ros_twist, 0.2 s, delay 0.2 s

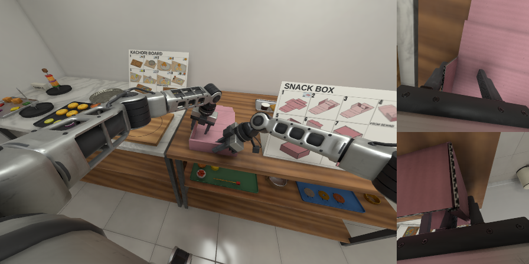R 487 86 874, -8 66 -74, -99 -15 -2, 21. L 579 194 863, 3 25 -97, 13 -96 -24, 60. Base. Head 20 43. Camera 115 28 1299, 69 25 -68, 35 -94 0

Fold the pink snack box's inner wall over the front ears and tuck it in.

right_twist: {linear: {x: -0.005, y: 0.001, z: 0.016}, angular: {x: 0.00, y: 0.00, z: -0.02}}
right_gripper: {position: 0.009}
left_twist: {linear: {x: 0.000, y: 0.000, z: 0.000}, angular: {x: 0.00, y: 0.00, z: 0.00}}
left_gripper: {position: 0.062}
cmd_vel: {linear: {x: 0.000, y: 0.000}, angular: {z: 0.00}}
head: {pan: 0.00, tilt: 0.00}
